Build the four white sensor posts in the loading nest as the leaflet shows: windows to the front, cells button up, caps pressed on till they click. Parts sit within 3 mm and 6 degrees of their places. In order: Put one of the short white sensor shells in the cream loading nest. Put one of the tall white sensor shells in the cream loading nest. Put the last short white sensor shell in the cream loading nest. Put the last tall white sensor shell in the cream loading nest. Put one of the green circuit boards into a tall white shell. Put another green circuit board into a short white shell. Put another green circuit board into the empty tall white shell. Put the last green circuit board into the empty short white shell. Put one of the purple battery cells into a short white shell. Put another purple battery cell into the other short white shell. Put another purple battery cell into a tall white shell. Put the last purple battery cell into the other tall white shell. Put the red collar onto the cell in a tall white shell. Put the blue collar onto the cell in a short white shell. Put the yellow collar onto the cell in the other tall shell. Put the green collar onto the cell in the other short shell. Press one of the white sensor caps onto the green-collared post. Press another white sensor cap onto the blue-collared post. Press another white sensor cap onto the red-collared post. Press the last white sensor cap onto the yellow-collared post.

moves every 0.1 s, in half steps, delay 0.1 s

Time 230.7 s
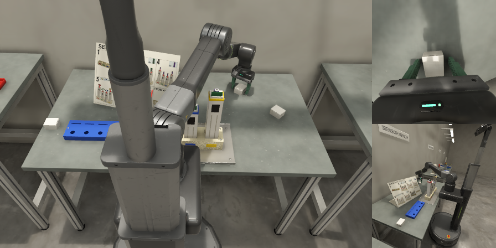C546 R576732537500600500419500558073e528624475

hold
hold
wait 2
R496480496501498501500
R490460490501494501500
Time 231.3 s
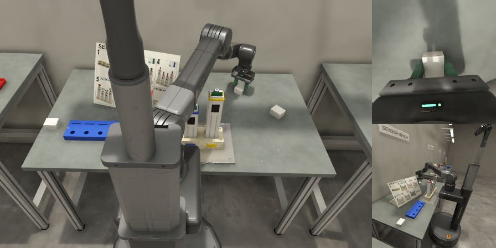C546 R576733537500600500419500558046e528624475

R477446475503482500500
R461442457503470500500
R445438439503456503500
R435438423503446503500
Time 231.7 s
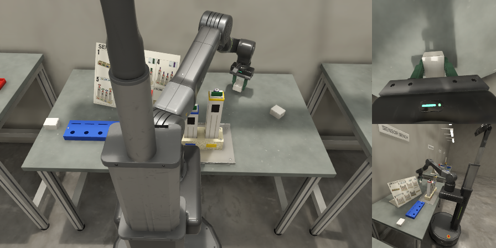C546 R571722532500600502412499547046e526608471

R430434418503440503500
R425430419503438506500
R423430422503440506500
R421434423500440506500
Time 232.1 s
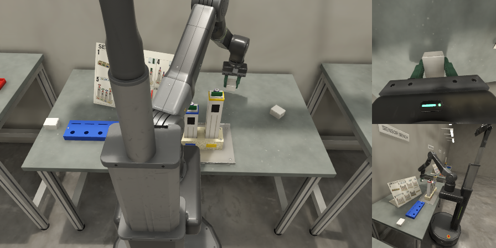C546 R556708515496600504400496504046e518583461

R418434421500438506500
R415434421502438507500
R415434421499440507500
R415436421499440507500
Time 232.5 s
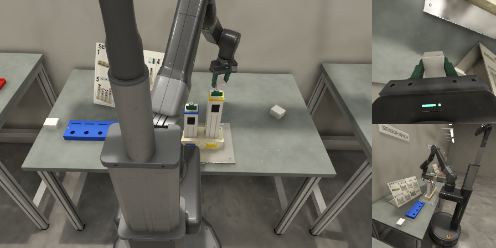C546 R538694497490599503410492458046e508564447

R421432418499438507500
R428428413497438506500
R434432410497438506500
R438438409496438507500
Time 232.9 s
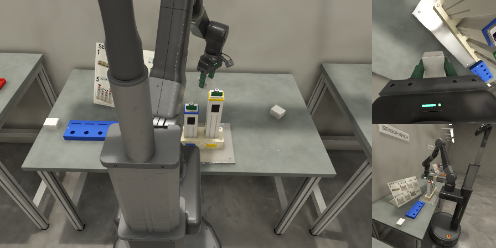C546 R521679479486599496439489422046e497550430

R449450406494440506500
R460464406494444506500
R473484413496452504500
R482502424497462503500
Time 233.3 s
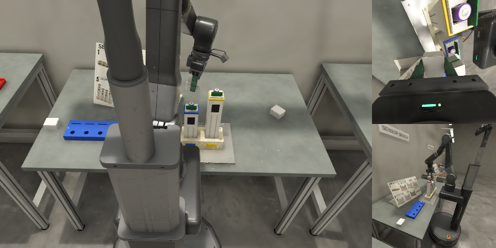C546 R509668459486598487480485403046e490541411

R489516448496476501500
R497522472497488500500
R501520487499494501500
R501512493
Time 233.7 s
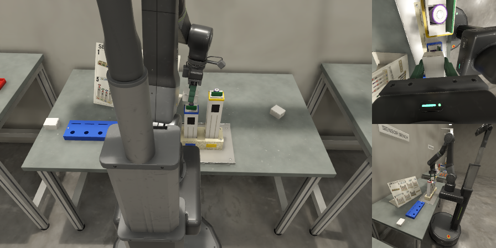C546 R507671446488598483500482402046e488540407

hold
R499500499
hold
hold
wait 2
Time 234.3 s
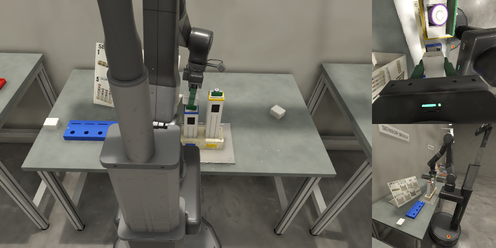C546 R507672446487598482502482402046e488540408

hold
hold
hold
R500500500
R500502500
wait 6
R501500499
R506502497
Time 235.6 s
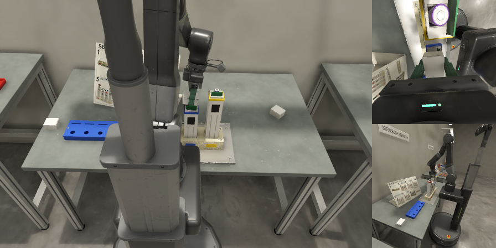C546 R507673446487598482502482402046e489540409

R508502494501498499500
R508504494500498497500
R506506497
R501508499
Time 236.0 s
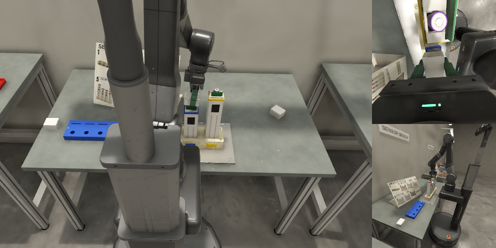C546 R508674445488598482502483402046e489540409

R499510499
R499512499
R499510499
R496504499
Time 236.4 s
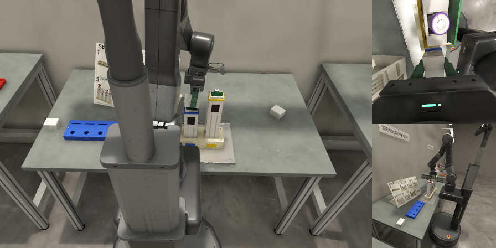C546 R509676445489598482502482402046e490541412

R493502499500500497500
R493502499498500484500
R496504499498498473500
R497504497498496470500
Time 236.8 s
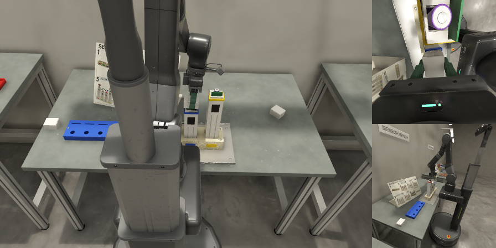C546 R508677445494598481501481402046e488541412

R499504499498496473500
R503502497500498483500
R507500493
R508500491499500504500
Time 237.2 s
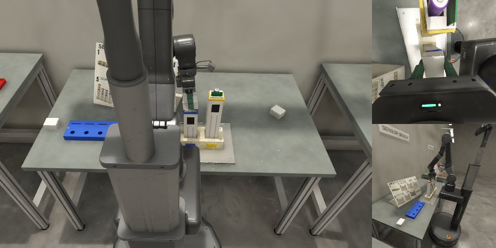C546 R508678445513597480500480402046e483541413

R506504494499500516500
R501506499503502523500
R497504497513504515500
R496504496521504504500
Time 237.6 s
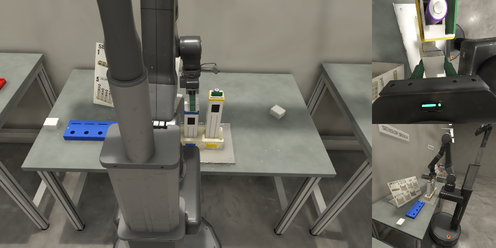C546 R509679444503598481501481402046e486541413

R497504494524504501500
R499504499521502501500
R500502500514500500500
R499500499
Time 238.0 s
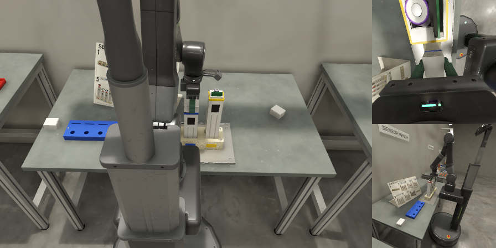C546 R508680443500600497499497400046e487540407

hold
hold
R499486499
R499472499
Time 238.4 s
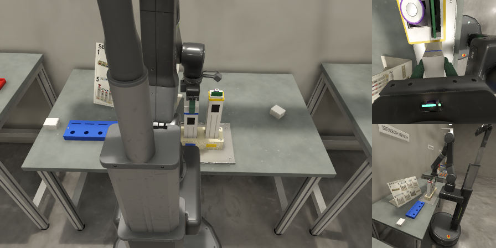C546 R508680443500600500499500400046e486539406

R497468500497500503500
R497470503490498507500
R493482507478498514500
R492494509471498519500
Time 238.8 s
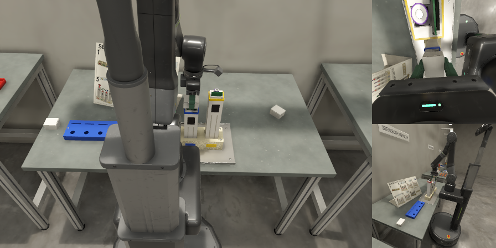C546 R508673443498600497500497400046e486538400

R496500507480498514500
hold
hold
R499498499500500500500
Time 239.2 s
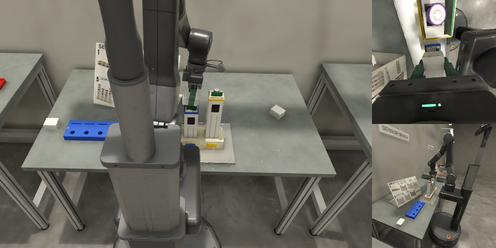C546 R507673445488598483502483402046e488540408

hold
hold
hold
R503500497
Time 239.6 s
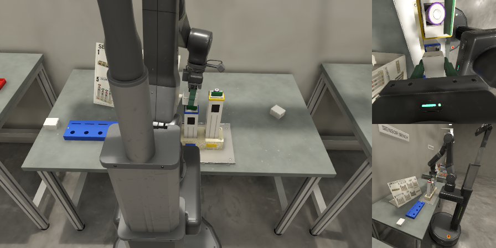C546 R506673445488598482502483402046e488540408

R508504497500500497500
R510506498499500496500
R508506497499500496500
R504506499
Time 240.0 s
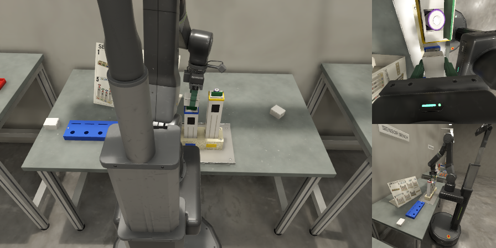C546 R508674445490598482502482402046e489540409

R501508499
R500510500
R500510500
R497506500
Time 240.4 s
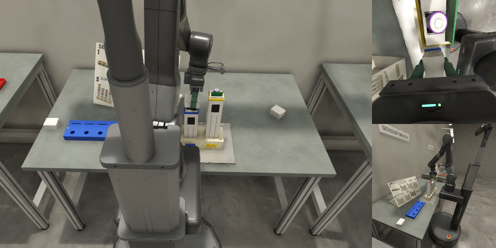C546 R509676445491598482502482402046e489541411

R493502499
R491502497500500494500
R496502499498498482500
R496502499497498472500
